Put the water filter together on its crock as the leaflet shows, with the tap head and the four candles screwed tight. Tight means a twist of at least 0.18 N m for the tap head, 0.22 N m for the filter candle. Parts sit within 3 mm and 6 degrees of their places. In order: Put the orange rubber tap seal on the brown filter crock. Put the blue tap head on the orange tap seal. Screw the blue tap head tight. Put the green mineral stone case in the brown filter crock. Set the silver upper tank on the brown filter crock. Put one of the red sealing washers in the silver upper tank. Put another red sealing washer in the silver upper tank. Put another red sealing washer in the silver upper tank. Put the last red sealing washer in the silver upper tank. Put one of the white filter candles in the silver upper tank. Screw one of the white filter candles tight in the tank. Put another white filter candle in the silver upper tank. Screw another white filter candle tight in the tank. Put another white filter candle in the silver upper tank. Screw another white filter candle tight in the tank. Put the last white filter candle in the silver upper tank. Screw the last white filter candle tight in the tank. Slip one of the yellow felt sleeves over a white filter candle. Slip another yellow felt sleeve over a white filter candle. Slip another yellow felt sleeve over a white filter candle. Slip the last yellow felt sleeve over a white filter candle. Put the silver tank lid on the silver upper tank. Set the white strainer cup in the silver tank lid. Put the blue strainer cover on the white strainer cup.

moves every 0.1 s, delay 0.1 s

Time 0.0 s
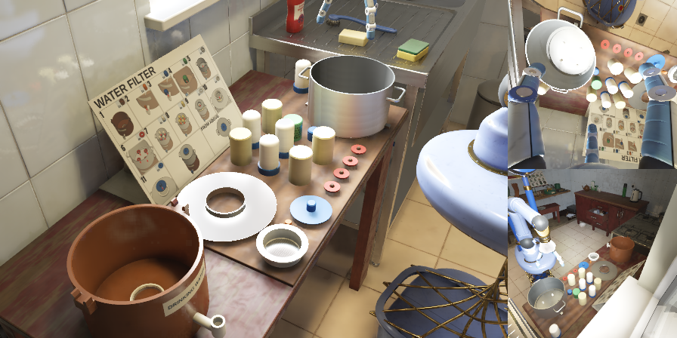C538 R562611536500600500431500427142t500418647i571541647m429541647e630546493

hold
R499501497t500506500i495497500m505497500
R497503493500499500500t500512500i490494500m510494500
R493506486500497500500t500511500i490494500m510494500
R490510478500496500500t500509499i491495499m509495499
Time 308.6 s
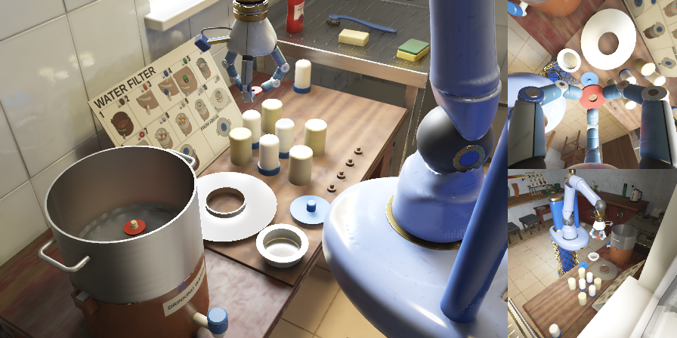C538 R498614453502600497521503598033t500475632i522512632m480512633e561525411

R472496464499510500500
R474499464499510500500
R474499462499509500500e487504488
R473498461499509500500
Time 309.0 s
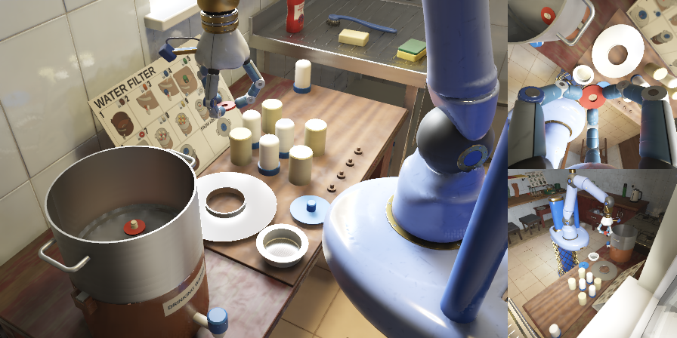C538 R486612437502600496536503593033t500475632i522512632m480512633e557526408

R472497463499509500500
R472497466499509500500
R473498466499509500500i495499497m503497498
R473498465499510500500
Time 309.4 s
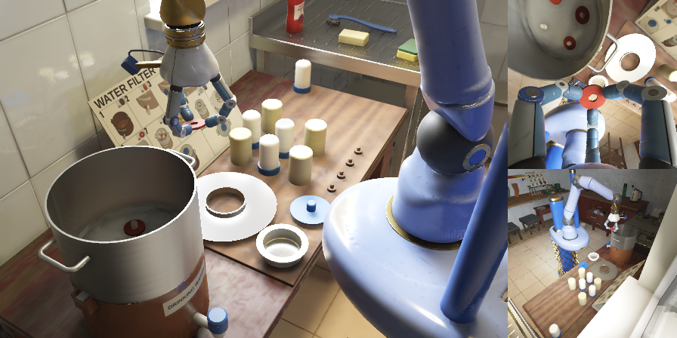C538 R474611421502600495549504587033t500475632i522512632m480512633e550529402

R472499465499510500500
R471500465499509500500
R472500463499509500500
R474499463500509500500
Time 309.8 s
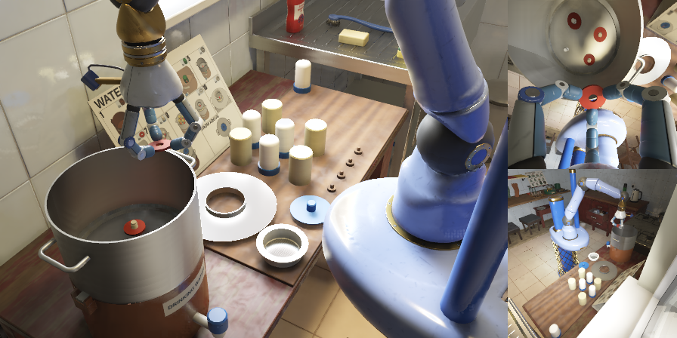C538 R461611405502600494561504579033t500475632i522512632m480511632e541533396

R475501464500509500500
R478505467499508500500e481516483
R484514476499506500500
R491524485
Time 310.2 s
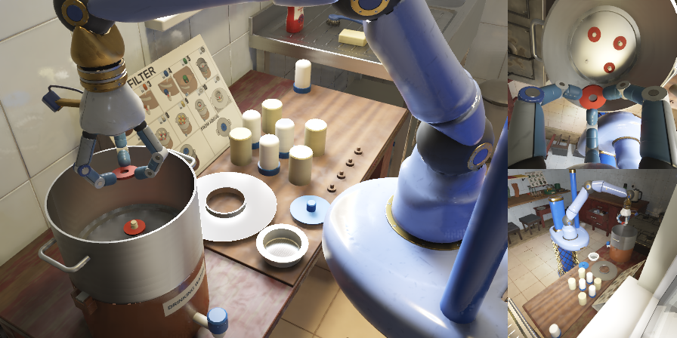C538 R451613390503600493571503571032t500475632i522512632m480511632e532540389

R496528494499501501500
R499529499
R501528501
R501528500
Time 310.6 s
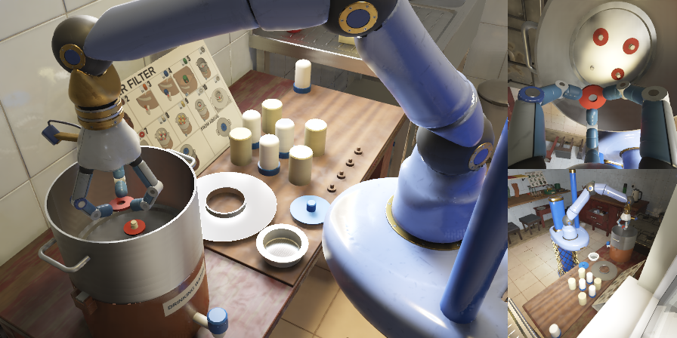C538 R450625387502600493572503569032t500475632i522512632m480511632e528544386

R501528499
R502528499i496497498m504499498
R502527499
R501526499
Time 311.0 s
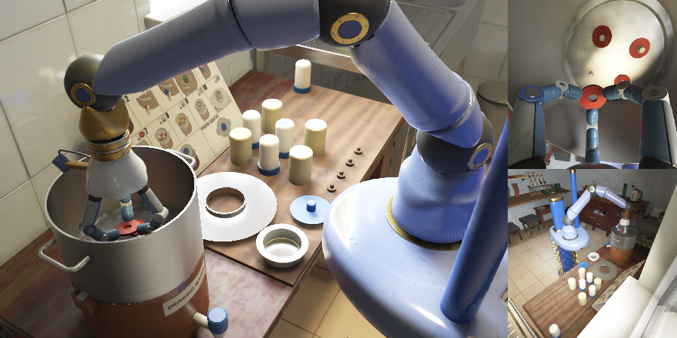C538 R450638386502600493572504569032t500475632i522512632m480511632e526546385

R500525498
R500524497
R501520497
R500514498
